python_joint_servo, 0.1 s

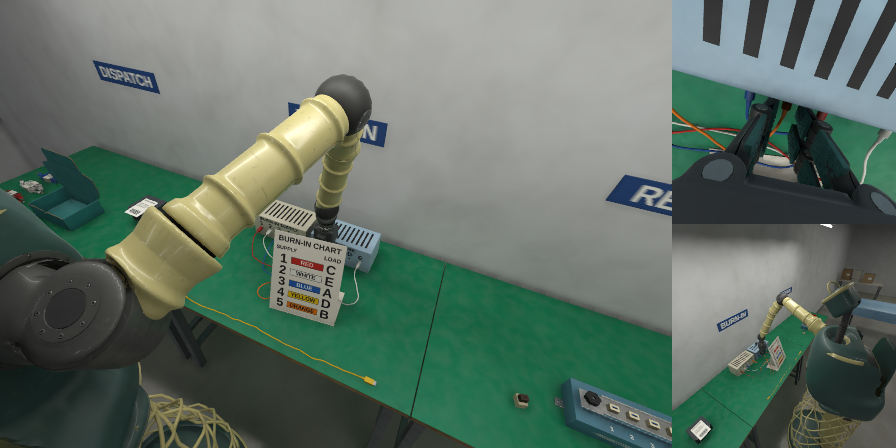R joints 115 32 6 96 -50 -24 39, 703 -452 71, 0 0 -100, -32 -95 0, 23. Torso joints 827. Base. Camera -126 -536 945, 76 4 -65, 10 -99 5
arm.servo_j([2.013, 0.567, 0.098, 1.675, -0.881, -0.425, 0.677])
arm.gripper.move(0.023)
torso.move(0.827)
base.move(0.000, 0.000, 0.000)

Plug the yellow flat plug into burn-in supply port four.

arm.servo_j([2.088, 0.582, 0.066, 1.726, -0.879, -0.440, 0.664])
